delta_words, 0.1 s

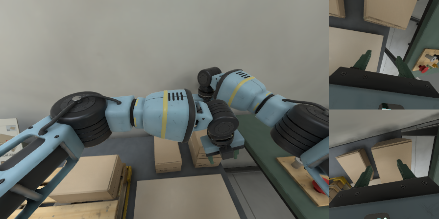R 181 390 454, 1 100 0, 100 -1 8, 70. L 206 390 228, 34 94 3, 94 -34 6, 70. Base. Camera 613, 0 61 80, 100 0 0

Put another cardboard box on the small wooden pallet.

R left 1 up 2 near 3 tipaway 0 L left 1 up 1 near 3 tipaway 0 B522492482
